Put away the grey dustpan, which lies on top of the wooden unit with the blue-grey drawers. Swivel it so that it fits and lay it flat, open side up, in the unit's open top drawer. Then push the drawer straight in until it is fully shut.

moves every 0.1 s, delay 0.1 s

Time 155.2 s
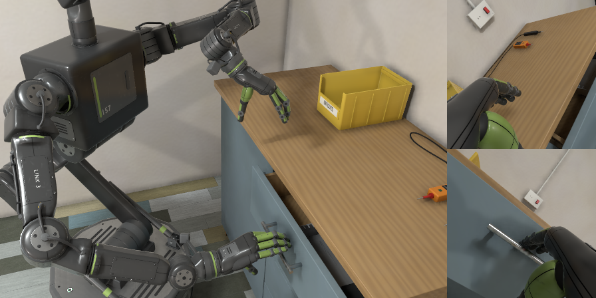C534 R531696430576560525557420519096t515488623i521606624m504607625r487607622l472604602e411660405 L528636493513599491404514525096t515512623i521394624m504394625r487393622l472396603e517593578

R521498508
R518498507
R516498506
R514498505
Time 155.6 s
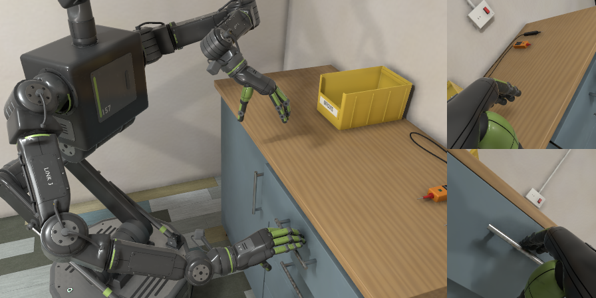C534 R539696433576560525557420519096t515488623i521606624m503606625r487607622l472604602e419660409 L528636493513599491404514525096t515512623i521394624m504394625r487393622l472396603e517593578

R512498504
R509498503
R508498503m500505500
R506498503
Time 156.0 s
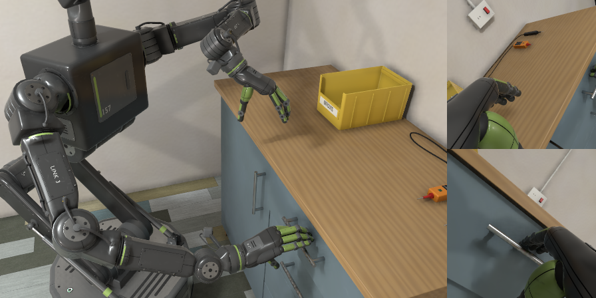C534 R544695434576560525557420519096t515488623i521606624m504606625r487607622l472604602e424660411 L528636493513599491404514525096t515512623i521394624m504394625r487393622l472396603e517593578

R504498502
R502498502
R501498501
hold
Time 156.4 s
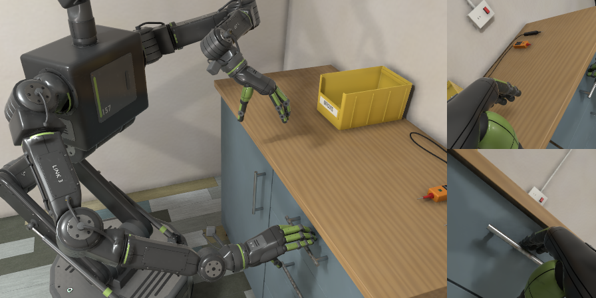C534 R545695435576560525557420519096t515488623i521606624m504606626r487607622l472604602e426659412 L528636493513599491404514525096t515512623i521394624m504394625r487393622l472396603e517593578

hold
hold
hold
Rm500506499
hold
hold
hold
Rm500506498
hold
hold
hold
hold
hold
hold
Rm501505500
hold
hold
hold
Rm500505499
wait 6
Rm500504499
hold
hold
hold
hold
hold
Rm499504500
hold
hold
hold
hold
Rm500505499
hold
hold
hold
Rm500504499
hold
hold
hold
hold
Rm501504499
hold
hold
hold
hold
hold
Rm500504500
hold
hold
hold
hold
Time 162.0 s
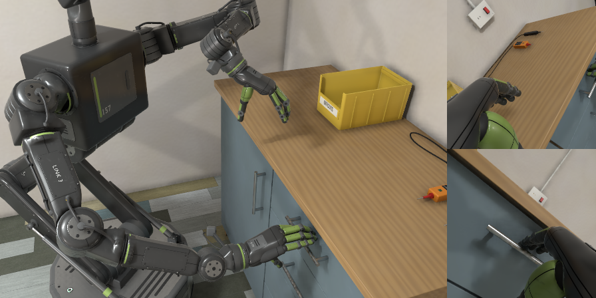C534 R545695435576560525557420519096t515488623i521606624m504607625r487607622l472604602e426659412 L528636493513599491404514525096t515512623i521394624m504394625r487393622l472396603e517593578

hold
hold
Rm500503499
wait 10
Rm500503500
hold
hold
R500499501m499502500
hold
hold
hold
hold
hold
Rm500502500
hold
hold
hold
hold
hold
hold
Rm500502499
hold
hold
hold
hold
hold
hold
hold
Rm500501500
hold
hold
Rm500501501
hold
hold
hold
hold
hold
hold
Rm500501499
hold
hold
hold
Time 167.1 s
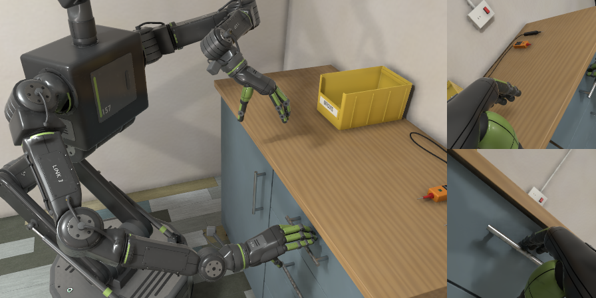C534 R545695435576560525557420519096t515488623i521606624m504607625r487607622l472604602e426659412 L528636493512599491404514525096t515512623i521394624m504394625r487393622l472396603e517593578

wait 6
Rm500501501
hold
hold
hold
Rm500501500
hold
hold
Rm500500499
hold
hold
hold
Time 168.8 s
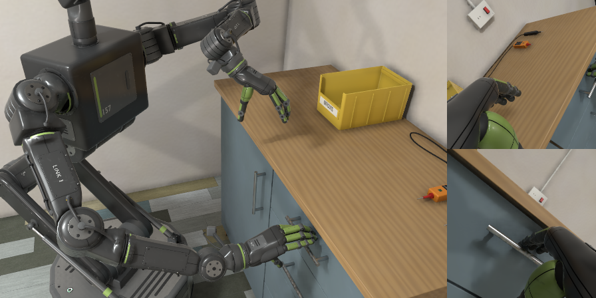C534 R545695435576560525557420519096t515488623i521606624m504606625r487607622l472604602e426659412 L528636493512599491404514525096t515512623i521394624m504394625r487393622l472396603e517593578

Rm500501500
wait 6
R497497499
R493496498m500501501
R488494496m500500501
R484492495m500499500
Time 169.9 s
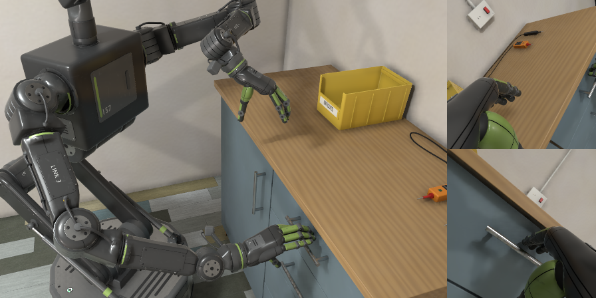C534 R544694434576560525557420519096t515488623i521606624m504607625r487607622l472604602e425659411 L528636493512599491404514525096t515512623i521394624m504394625r487393622l472396603e517593578

R479490492
R476489491
R474489491
R474489491
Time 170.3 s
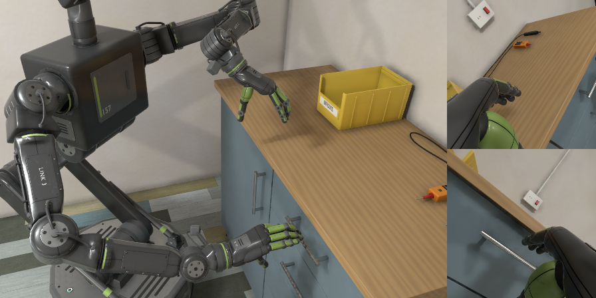C534 R534691431576560524557420519096t515488623i521606624m504606625r487607622l472604602e416658406 L528636493512599491404514525096t515512623i521394624m504394625r487393622l472396603e517593578

R475490490
R476491489
R476491489
R476491490
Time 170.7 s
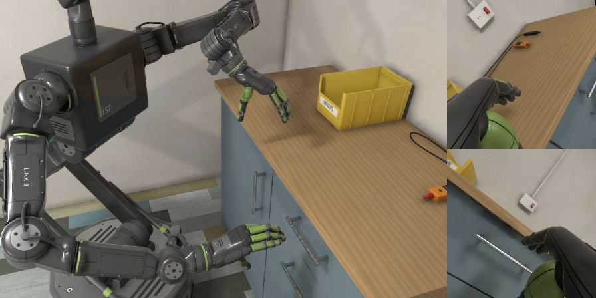C534 R523687426576560524557420519096t515488623i521606624m504606625r487607622l472604602e404655400 L528636493512599491404514525096t515512623i521394624m504394625r487393622l472396603e517593578

R478492490
R482493492
R487495495
R492497497
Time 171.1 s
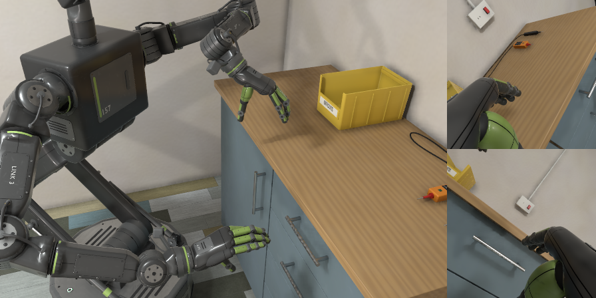C534 R515684422576560525557420519096t515488623i521606624m504606625r487607622l472604602e395651397 L527636493513599491404514525096t515512623i521394624m504394625r487393622l472396603e517593578

R496498499
hold
hold
hold
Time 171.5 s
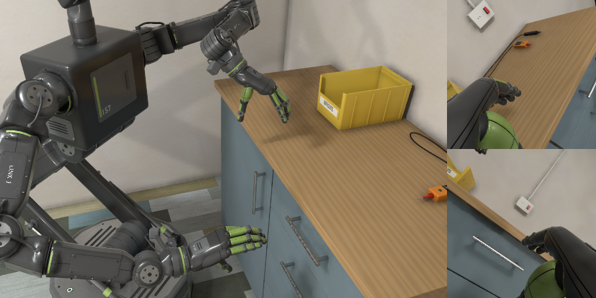C534 R513683421576560525557420519096t515488623i521606624m504606625r487607622l472604602e393650396 L528636493513599491404514525096t515512623i521394624m504394625r487393622l472396603e517593578

hold
hold
hold
hold
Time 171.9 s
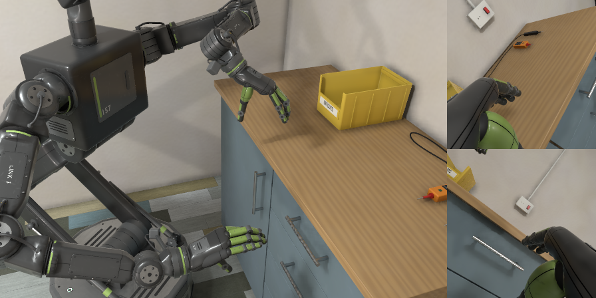C534 R513683421576560525557420519096t515488623i521606624m504606625r487607622l472604602e393650396 L528636493513599491404514525096t515512623i521394624m504394625r487393622l472396603e517593578

hold
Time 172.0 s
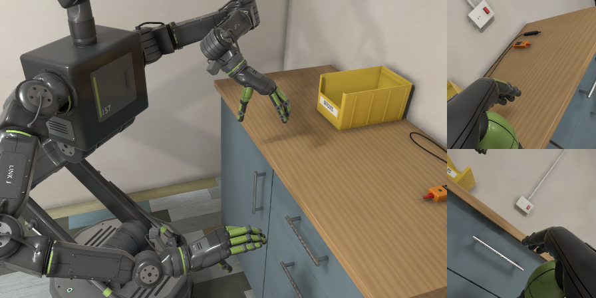C534 R513683421576560525557420519096t515488623i521606624m504606625r487607622l472604602e393650396 L528636493513599491404514525096t515512623i521394624m504394625r487393622l472396603e517593578

hold
hold
hold
hold
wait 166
done
